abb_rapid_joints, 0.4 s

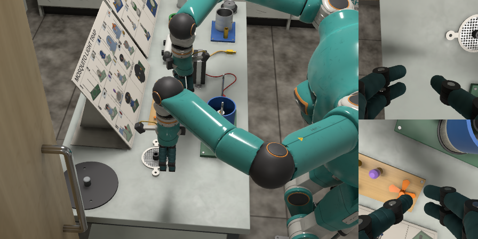R joints 120 41 -79 85 102 -90 -46, 523 -21 146, -1 0 -100, -43 90 0, 12, tips 0 -15 146, 12 14 147, -12 14 146. L joints 111 74 -76 95 -78 91 -44, 535 261 153, 0 0 -100, 1 -100 0, 29, tips 0 24 146, 12 -22 147, -12 -22 147. Torso joints 406. Base. Camera 444 1130 1140, 5 -72 -69, -100 -8 1
T_ROB_R: MoveAbsJ [120.2,41.4,-79.3,84.6,101.6,-89.9,-45.9], vmax, fine, tool0;
T_ROB_R: g_MoveTo 12.4;
T_ROB_R: Set_thumb [0.0,-15.2,145.6];
T_ROB_R: Set_index [11.5,14.4,146.8];
T_ROB_R: Set_middle [-11.5,14.2,146.4];
T_ROB_L: MoveAbsJ [111.2,74.3,-76.4,95.0,-78.4,91.2,-43.7], vmax, fine, tool0;
T_ROB_L: g_MoveTo 28.7;
T_ROB_L: Set_thumb [0.0,23.5,145.7];
T_ROB_L: Set_index [11.5,-22.4,146.7];
T_ROB_L: Set_middle [-11.5,-22.2,146.7];
Set_torso [406.4];
Set_base [0.0,0.0,0.0];

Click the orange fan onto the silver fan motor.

T_ROB_R: MoveAbsJ [116.2,39.0,-83.2,72.7,98.7,-85.0,-47.1], vmax, fine, tool0;
T_ROB_R: Set_thumb [0.0,-15.3,145.6];
T_ROB_R: Set_index [11.5,13.9,146.9];
T_ROB_R: Set_middle [-11.5,14.5,146.7];
T_ROB_L: MoveAbsJ [111.6,74.5,-76.2,95.2,-78.3,91.5,-43.6], vmax, fine, tool0;
T_ROB_L: g_MoveTo 28.2;
T_ROB_L: Set_thumb [0.0,23.1,145.3];
T_ROB_L: Set_index [11.5,-22.2,147.0];
T_ROB_L: Set_middle [-11.5,-22.1,146.9];
Set_torso [404.4];
